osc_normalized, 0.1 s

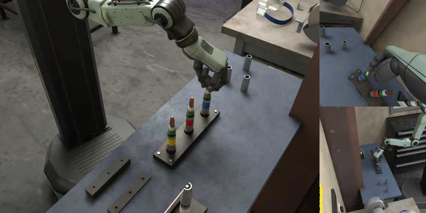R 585 197 153, 0 0 -100, 81 58 0, 0, tips 20 48 148, 31 64 149, 8 68 150, -13 51 68. Base. Camera 1077 -351 767, -57 43 -70, 60 80 0

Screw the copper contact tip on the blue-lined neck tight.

[-0.004, -0.002, 0.001, 0.009, 0.006, -0.188, 1.00, 0.000, 0.000, 0.000, 0.000, 0.000, 0.000, 0.000, 0.000, 0.000, 0.000, 0.000, 0.000, 0.000, 0.000, 0.000]
